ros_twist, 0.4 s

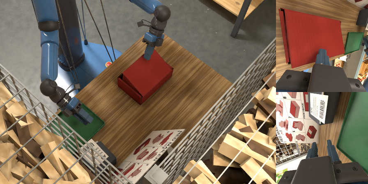R 514 -408 899, 83 17 -53, -49 -24 -84, 30. L 494 8 937, 13 -54 -83, -13 -84 52, 0. Base. Camera 1129 -846 2503, -30 38 -87, 74 67 4

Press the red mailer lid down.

right_twist: {linear: {x: -0.008, y: -0.166, z: -0.043}, angular: {x: 0.31, y: -0.15, z: -0.80}}
right_gripper: {position: 0.035}
left_twist: {linear: {x: -0.013, y: 0.000, z: -0.078}, angular: {x: -0.01, y: 0.01, z: 0.02}}
left_gripper: {position: 0.000}
cmd_vel: {linear: {x: 0.000, y: 0.000}, angular: {z: 0.000}}
